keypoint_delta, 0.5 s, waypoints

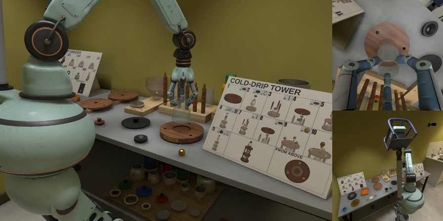R 68 325 1018, 0 100 0, -84 0 55, 46, tips 0 -28 145, 28 15 146, -28 15 146. Base. Camera 473, 0 34 94, 100 0 0

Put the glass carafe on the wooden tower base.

R502518497489500509513500493t500510497i482492493m519492493 B500500500
